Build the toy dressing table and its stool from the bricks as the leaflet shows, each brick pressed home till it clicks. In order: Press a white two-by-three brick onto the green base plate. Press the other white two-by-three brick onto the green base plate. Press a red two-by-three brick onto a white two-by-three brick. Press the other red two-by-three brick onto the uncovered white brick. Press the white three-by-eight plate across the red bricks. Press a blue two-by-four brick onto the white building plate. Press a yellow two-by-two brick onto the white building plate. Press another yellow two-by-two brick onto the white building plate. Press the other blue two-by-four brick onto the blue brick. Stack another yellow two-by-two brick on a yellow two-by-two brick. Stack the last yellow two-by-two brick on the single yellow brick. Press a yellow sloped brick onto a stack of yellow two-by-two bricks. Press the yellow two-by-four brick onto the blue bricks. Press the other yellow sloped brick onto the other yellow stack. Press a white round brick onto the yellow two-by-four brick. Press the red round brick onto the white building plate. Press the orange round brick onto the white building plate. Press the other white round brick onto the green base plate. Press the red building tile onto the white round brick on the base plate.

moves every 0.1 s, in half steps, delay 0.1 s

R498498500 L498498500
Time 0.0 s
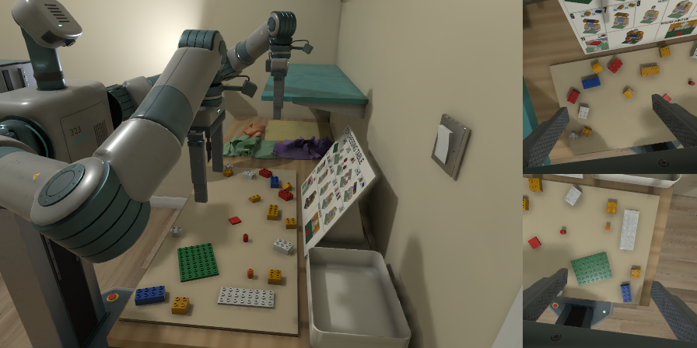C526 R474578407500600500489500401128e451548335 L515568519500600500489500401128e466537577

L488496497e498492500
L472492496e487484511
L444488492e474468522
L419488488e462454531
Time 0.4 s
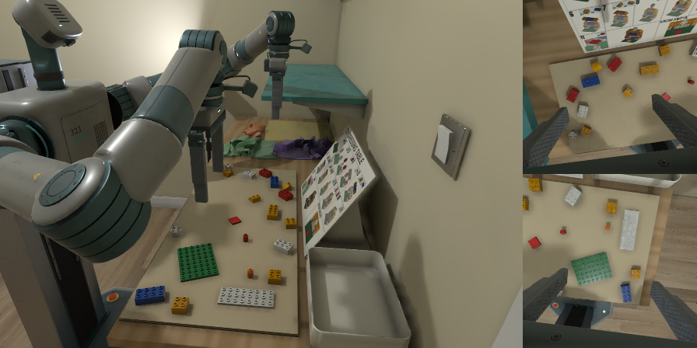C526 R474578407500600500489500401128e451548335 L513568518500600500489500401128e465536578

L403488485e453446535
L395492482e449440532
L407494483e454446527
L427496487e460452519
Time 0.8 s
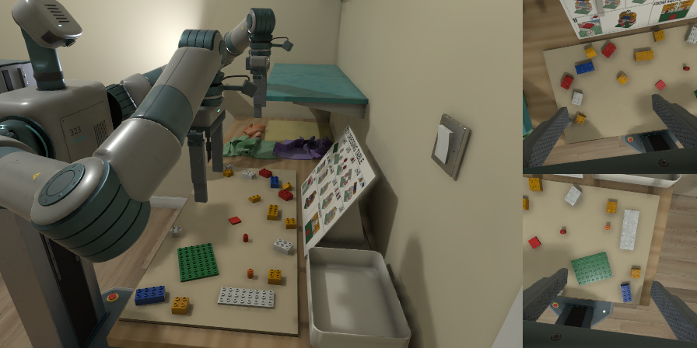C526 R474578407500600500489500401128e451548335 L498566516501600500489501401128e457528584

L452498492e473466510
L474498496
hold
hold
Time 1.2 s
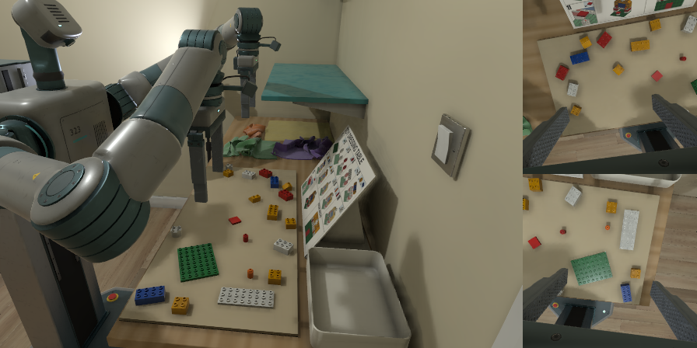C526 R474578407500600500489500401128e451548335 L490566514500600500489500401128e452521587

hold
hold
hold
L496496498
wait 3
L496498500 B500499500
B497492503
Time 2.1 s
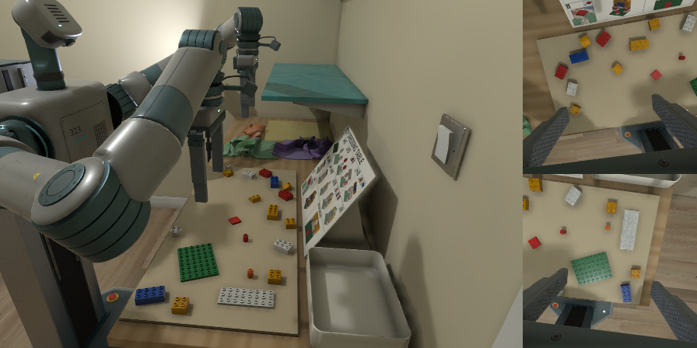C526 R474578407500600500489500401128e451548335 L490566514500600500489500401128e451521586

B493480507
B488466511
B485455515
B482447518
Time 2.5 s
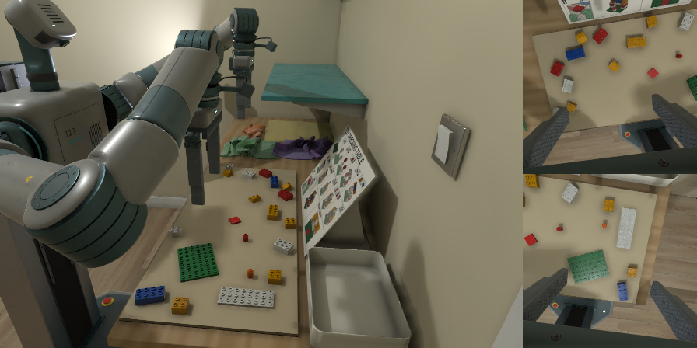C526 R472578403500600499491499400128e450548329 L486566510500600499491499400128e445521581

B481443519
B481443519
B482446518
B484453516
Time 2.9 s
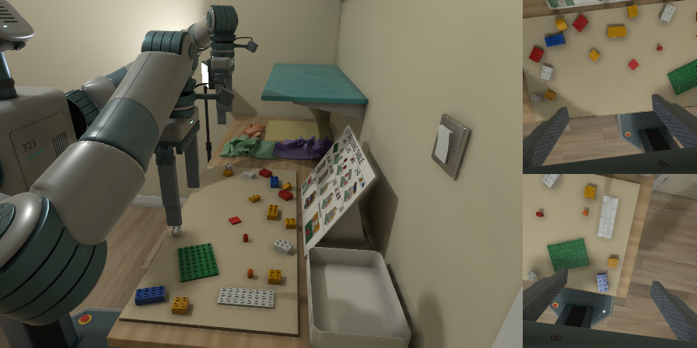C526 R463578383500600500497500400128e446548307 L470565491500600500497500400128e424521558

B488463513
B492475508
B496488504
hold
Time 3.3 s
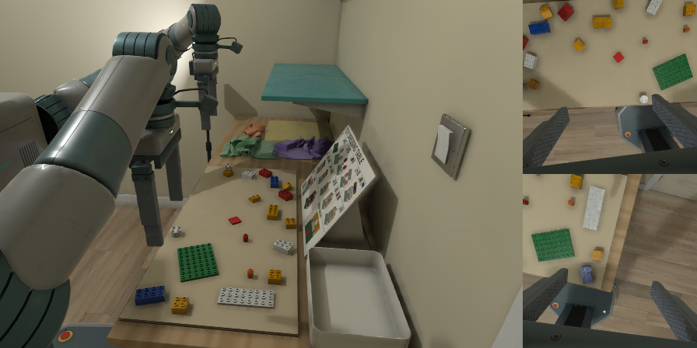C526 R460578372500600500501500400128e445548299 L463565481500600500501500400128e417521549

hold
hold
hold
hold
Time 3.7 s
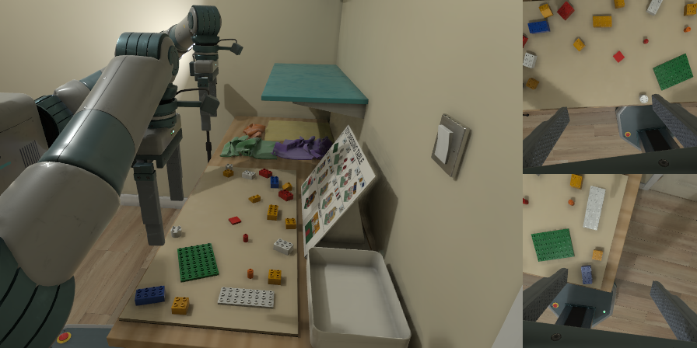C526 R460578374500600500501500400128e445548299 L463566482500600500501500400128e416521549

hold
hold
hold
L503512515500494500460
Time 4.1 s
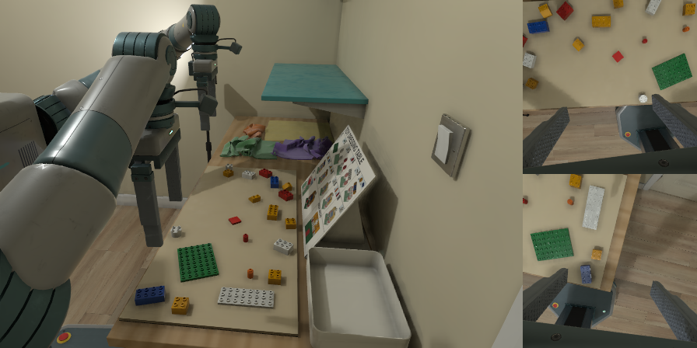C526 R460578373500600500501500400128e445548299 L463566481500600500501500400128e416521549

L508530532500486500460
L519556559500474500460
L529578583500464500473
L536596601500458498500
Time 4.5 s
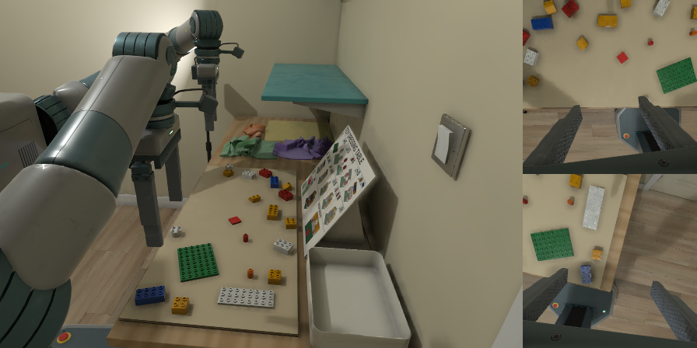C526 R460578373500600500501500400128e445548299 L465570486500600500507500400086e415524551

L540606610500454498500e464564550
L541610614503452493500e460560547
L543610616504450489500e459556543
L542612618507450485500
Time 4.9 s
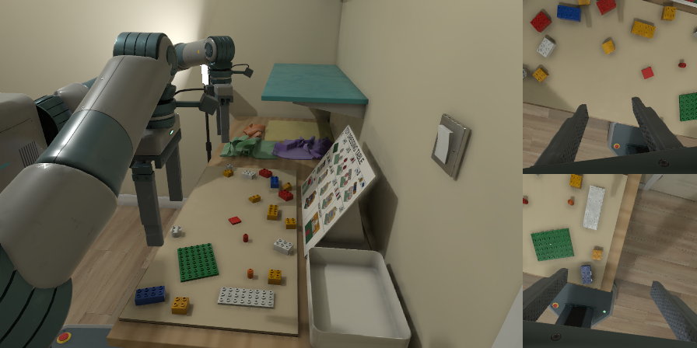C526 R460578373500600500501500400128e445548299 L471587503500600500532500405068e409534560

L544610620509450483500
L544612620511450484500
L544610620513450484500
L544610620513450486500
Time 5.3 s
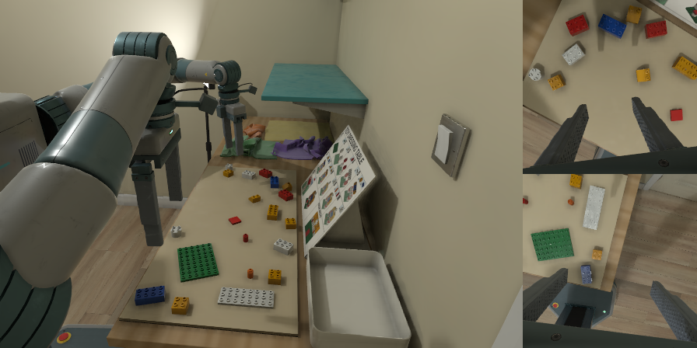C526 R460578373500600500501500400128e445548299 L479606523507600505558500418068e403544566

L544608620513450486500
L541604614512454488500e506534501
L537596603512458488500
L530576579512468490500
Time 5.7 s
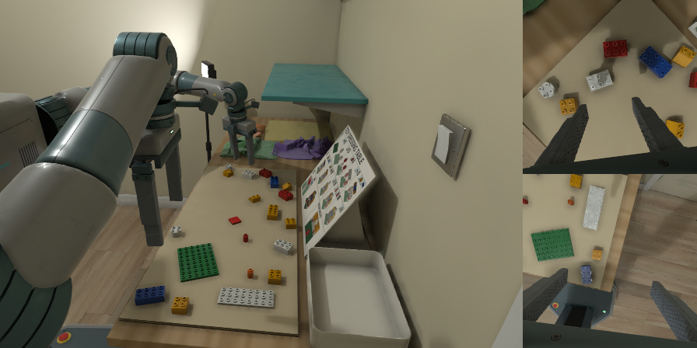C526 R460578373500600500501500400128e445548299 L486624543511598514578500438068e401552568

L520554555509476494500
L510530531
hold
hold
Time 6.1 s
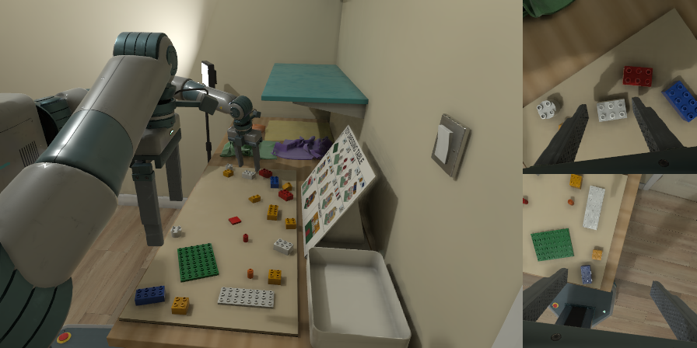C526 R460578373500600500501500400128e445548299 L490635554511597521587501451068e403555568

hold
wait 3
L499496496
hold
hold
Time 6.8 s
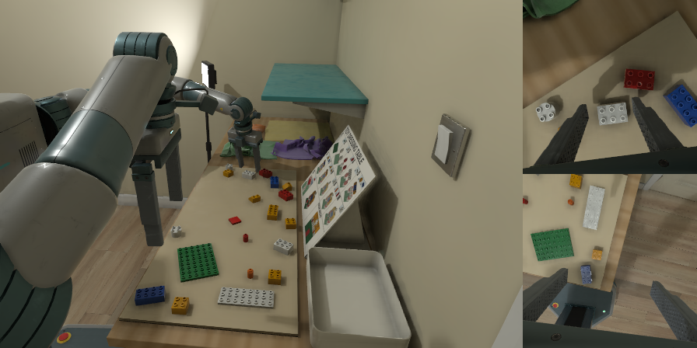C526 R460578373500600500501500400128e445548299 L490636555512597522587500451068e403555568

L501516496500500498500
L501534496
L501542496
L501534496
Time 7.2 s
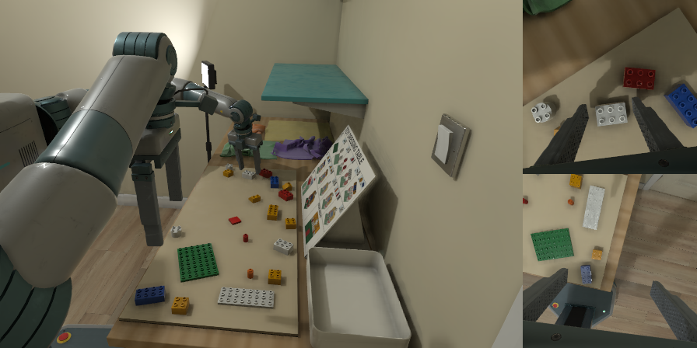C526 R460578373500600500501500400128e445548299 L490639554512597522587500451068e403556567

L498520498
L498508498500500500460
L498500498500500500460
L498498498500500500460
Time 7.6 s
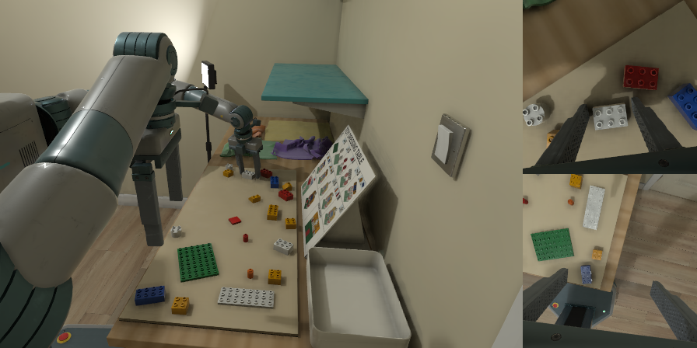C526 R460578373500600500501500400128e445548299 L490643554512597522587500452050e404558567

L498498498500500500490
L498498498500500500490
L498496500500500500490
hold
L498496500
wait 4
L498480498
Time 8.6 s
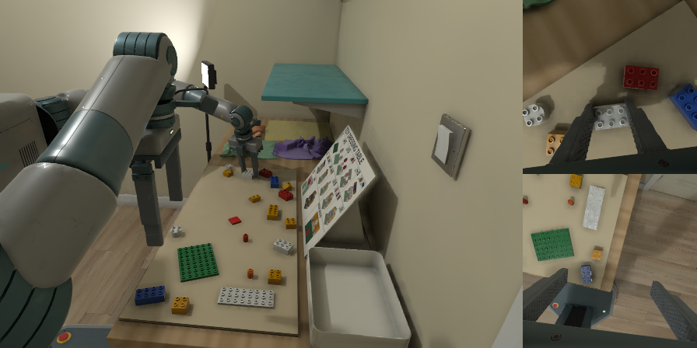C526 R460578373500600500501500400128e445548299 L490643554512597521587500452047e404558567

L497468495
L489472482
L480488466
L468500445
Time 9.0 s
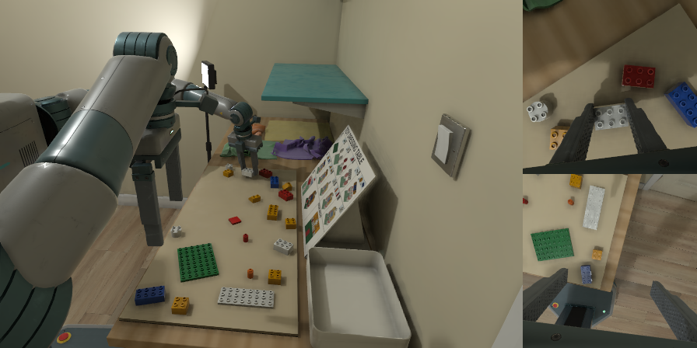C526 R460578373500600500501500400128e445548299 L490640553512597521587500452047e403557567

L462504434e502496498
L466510443
L477516461
L488516479
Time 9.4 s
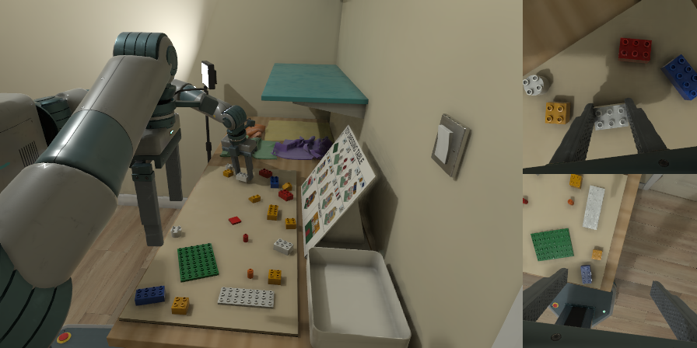C526 R460578373500600500501500400128e445548299 L484642543512597522587500452047e403557568

L494510491500500500521
hold
hold
hold
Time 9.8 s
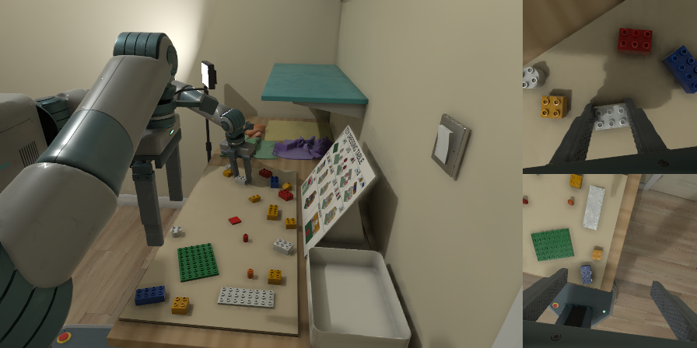C526 R460578373500600500501500400128e445548299 L484643542512597522587500452047e403557567

hold
hold
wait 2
L498494500
L498480500500496500500
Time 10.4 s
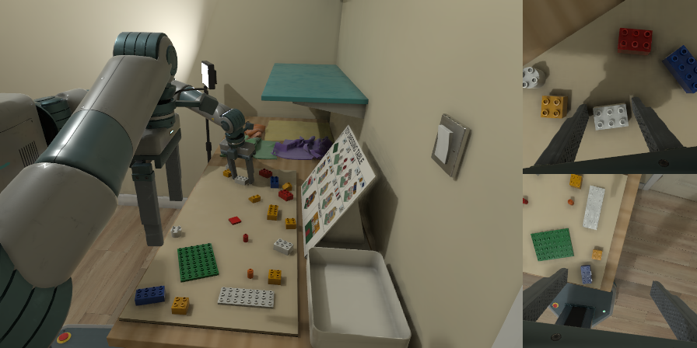C526 R460578373500600500501500400128e445548299 L484643542512597522587500452068e403557567

L498464498498488500500
L496460497496468501500
L494466497493450503500
L493478495491438504500
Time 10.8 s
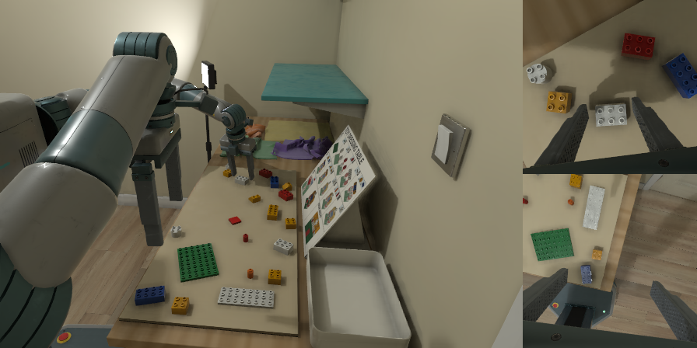C526 R460578373500600500501500400128e445548299 L484638542509597521594499465068e404556567

L493486495489432504484
L493492495489430502500e521496488
L493494495490430500500e518496489
L493496495490430498500
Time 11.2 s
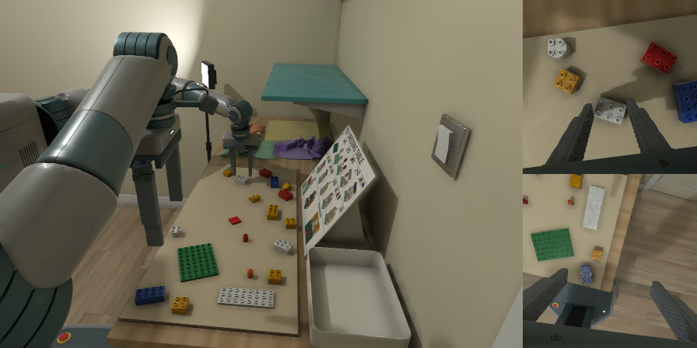C526 R460578373500600500501500400128e445548299 L483637541499599517600500503052e407555565

L495496493488430498500
L497496493489430496500
L497496493489430496500
L497496493491430494500
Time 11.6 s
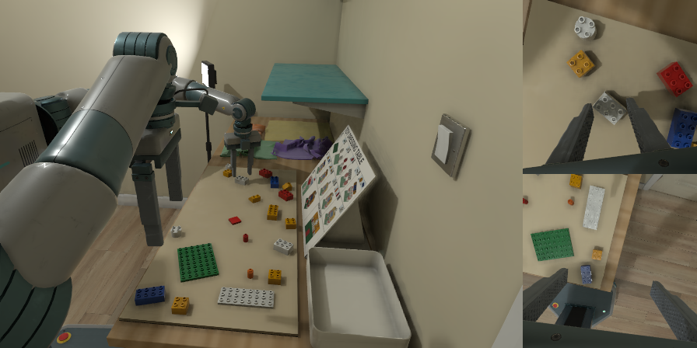C526 R460578373500600500501500400128e445548299 L482636541496599509591500542052e407556566

L497496493491430494500
L497496493491430492500
L499496496491432492500e489498506
L499496496493440493500
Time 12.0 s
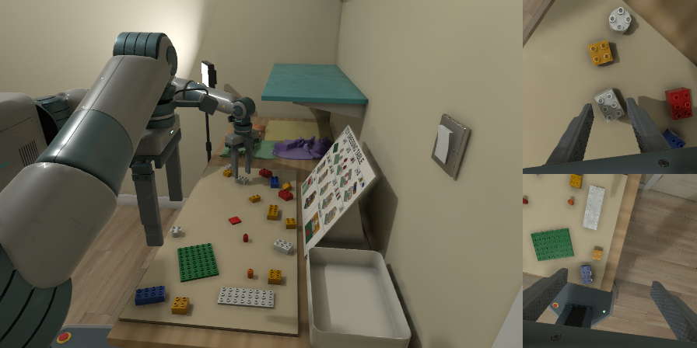C526 R460578373500600500501500400128e445548299 L482636540497600503570500571052e405556566

L501496496495452493500
L499496496499470496500
hold
hold
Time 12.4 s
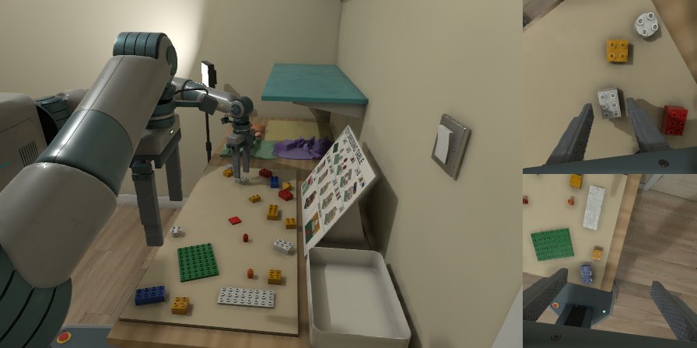C526 R460578373500600500501500400128e445548299 L482636539500600501550500587052e403556568

hold
L498498500
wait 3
L498498500
hold
hold
L498514498
L498530498
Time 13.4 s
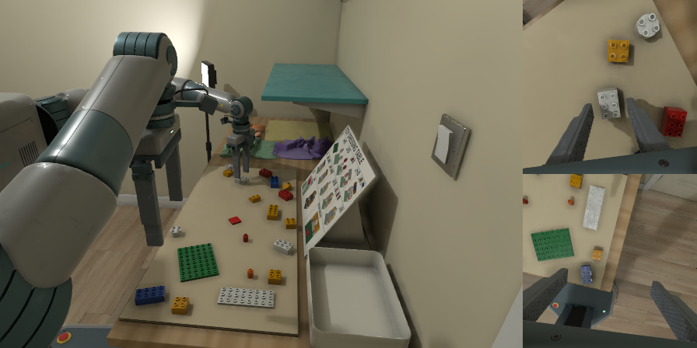C526 R460578373500600500501500400128e445548299 L482637540500600501549499587052e403556568

L498536498
L498530498
L499518496498500500500
L498506498498500500460
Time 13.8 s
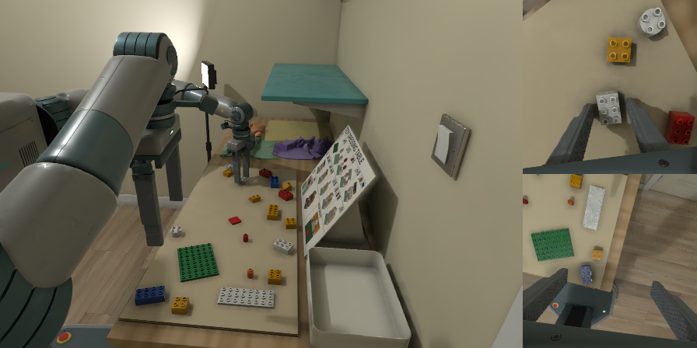C526 R460578373500600500501500400128e445548299 L482642540500600501549500587052e403558567

L498500498500500500460
L498498498500500500463
hold
hold
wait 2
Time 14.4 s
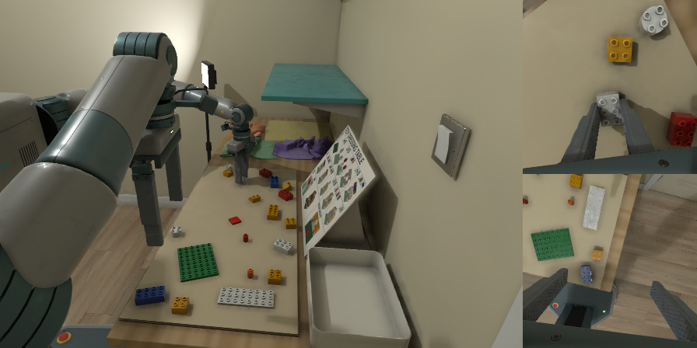C526 R460578373500600500501500400128e445548299 L483643539500600500549500587030e404558567

hold
L498496498
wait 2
L495482485500510500500
L492470468500520500500
L486464436500540500500
L479468410500556500500
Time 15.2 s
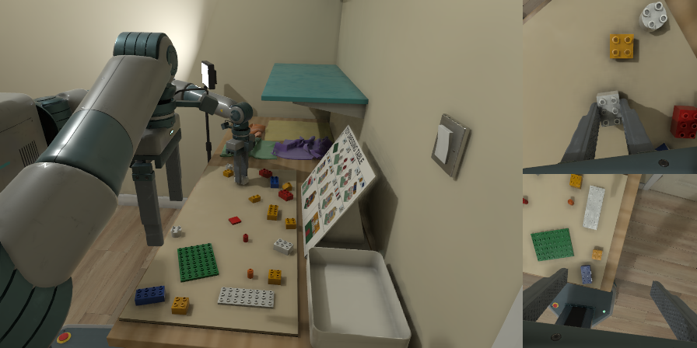C526 R460578373500600500501500400128e445548299 L482639535500600500557500582030e404557567

L474474391500568500500e528484483
L474480383500574500500
L474482381500576500500
L472484381500576502500
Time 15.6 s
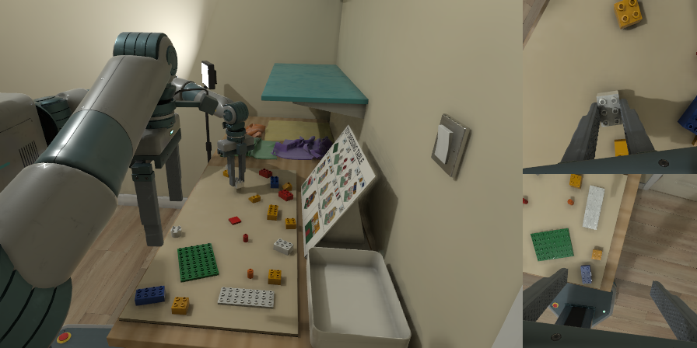C526 R460578373500600500501500400128e445548299 L479636519500600501582499557030e407556565

L472486381500576502500
L472488381498576502500
L472490381498576500500e555488458
L472490381498576500500
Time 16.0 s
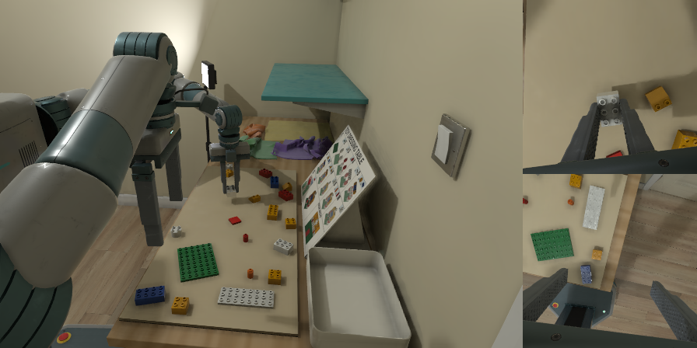C526 R460578373500600500501500400128e445548299 L475634500500600501599500517030e415554560

L472492381500576500500
L472494381500576500500
L474496381500576502500
L474498381500574502500e569492430
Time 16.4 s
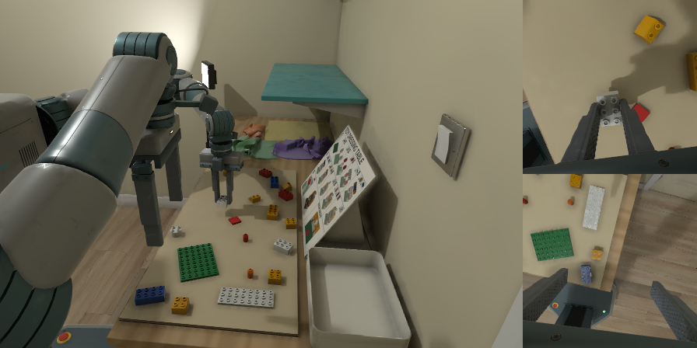C526 R460578373500600500501500400128e445548299 L471633480500600501596500474030e424552552

L472500381498574502500
L472500381498576500500
L472502381498576500500
L474504381500576500500
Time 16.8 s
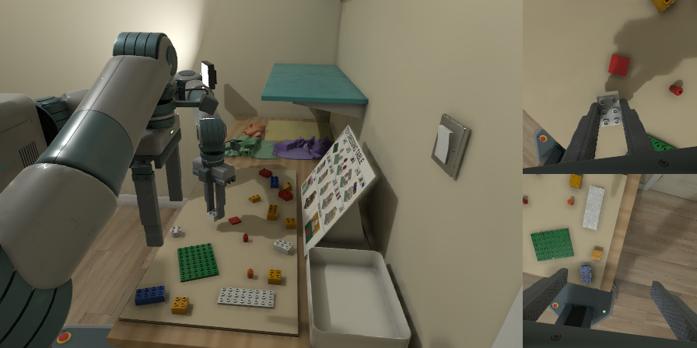C526 R460578373500600500501500400128e445548299 L466634458500600500573500431030e438551537

L474508383500574500500
L474512389500572500500e557506403
L479516410498558500500
L484518434498542500500
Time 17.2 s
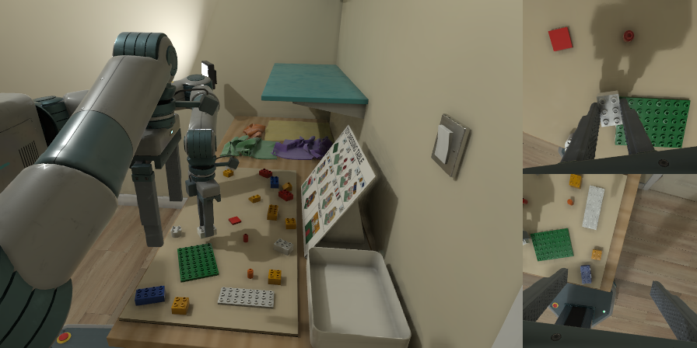C526 R460578373500600500501500400128e445548299 L463635442500600501543501410030e446552525

L489514463498524500500
hold
L497502495
hold
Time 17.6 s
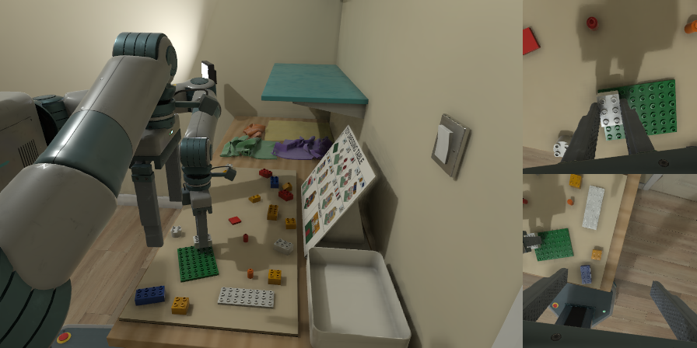C526 R460578373500600500501500400128e445547299 L461638435500600500530500404030e450554518

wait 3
L498498502
L497498504
hold
hold
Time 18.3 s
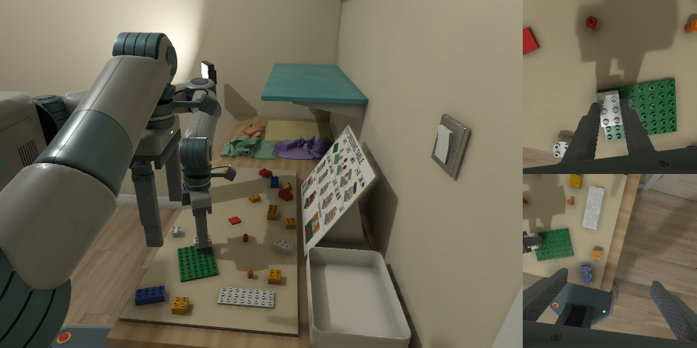C526 R460578373500600500501500400128e445547299 L461638435500600500530500404030e450554518

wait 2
L500506502
L502512502
L502516502
L500516502
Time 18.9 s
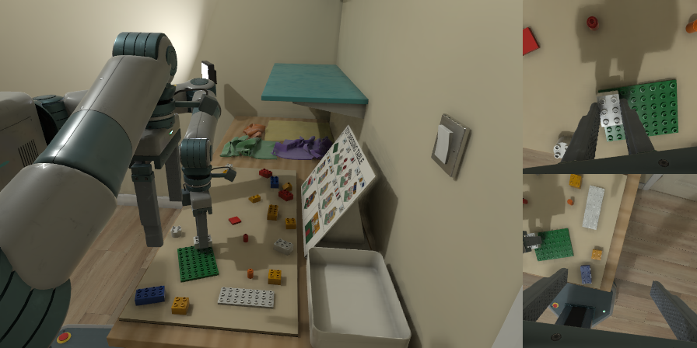C526 R460578373500600500501500400128e445547299 L462639436500600500530500405030e450554518

L498516500
L498518500
L498526500
L498532500
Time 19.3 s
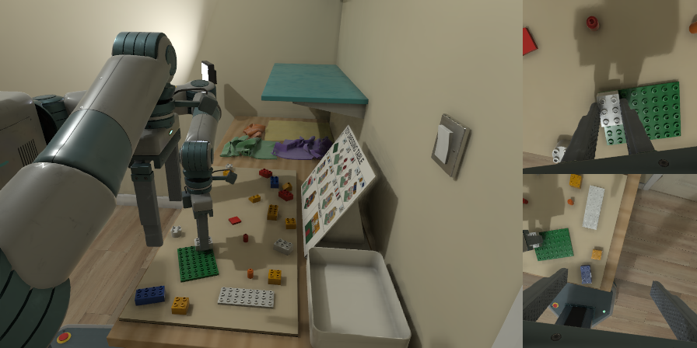C526 R460578373500600500501500400128e445547299 L462640436500600500530500404030e450556518

hold
hold
hold
hold
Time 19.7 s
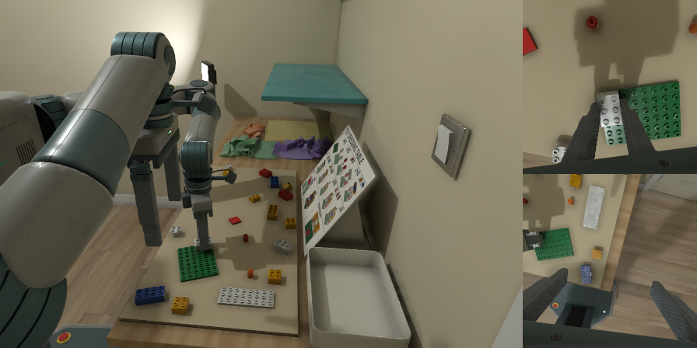C526 R460578373500600500501500400128e445548299 L462640436500600500530500404030e450556518

L498528502
L496518501
L495512503
L495508503
L495506503
L496504501
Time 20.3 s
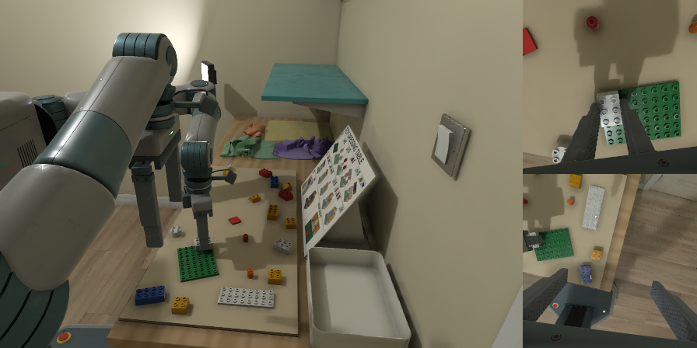C526 R460578373500600500501500400128e445548299 L462640436500600500530500404030e450556518

hold
L496504501500498500500
hold
L495506503
hold
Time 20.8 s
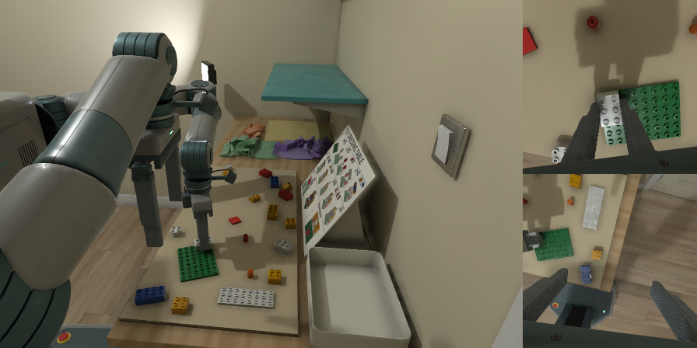C526 R460578373500600500501500400128e445547299 L462640436501600500530500405030e450556518

hold
L497506504
L500506502
L498506500
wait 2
L498506498
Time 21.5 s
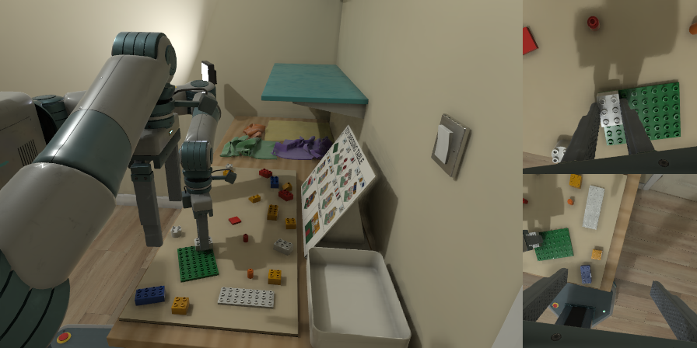C526 R460578373500600500501500400128e445547299 L462640436501600500530500405030e450556518

L496506497
hold
L494504499
L492504498
hold
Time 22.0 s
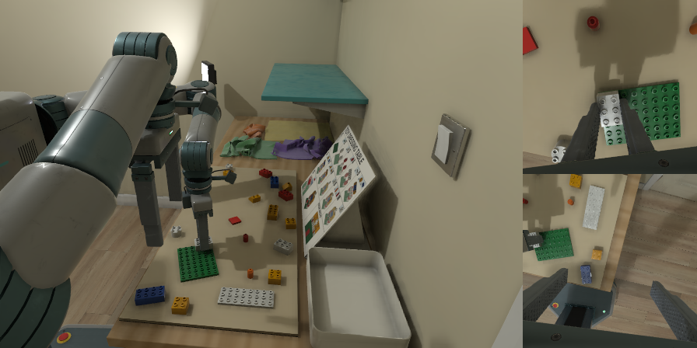C526 R460578373500600500501500400128e445547299 L462640436500600500531500405030e450556518

L496504501
L498504502
L498506502
L498508502500498502500
